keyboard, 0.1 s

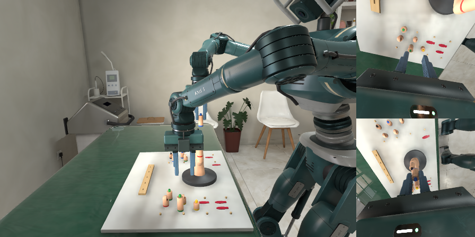R 79 199 838, -1 100 -1, 100 0 -3, 17. L 7 313 622, -1 100 0, 100 1 -1, 35. Base. Camera 452, -1 24 97, 100 4 0

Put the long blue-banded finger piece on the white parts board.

R> d9 f13 w16 x8 L> d9 r17 w13
